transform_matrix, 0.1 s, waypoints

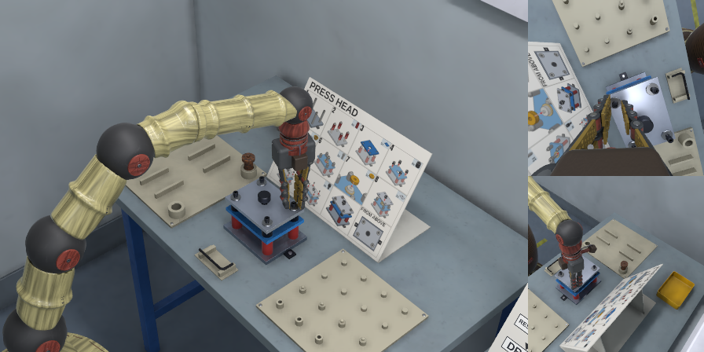R 678 -183 129, 0 0 -100, -86 51 0, 21. Base. Camera -514 -1050 1470, 59 47 -65, 62 -79 -1
matrix: -0.511 -0.859 -0.001 0.678 -0.859 0.511 -0.001 -0.183 0.001 0.001 -1.000 0.129; gripper: 0.021
base: 0.000 0.000 0.000

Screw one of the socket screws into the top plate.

matrix: 0.395 -0.919 -0.001 0.679 -0.919 -0.395 -0.003 -0.184 0.002 0.002 -1.000 0.129
base: 0.000 -0.001 0.000
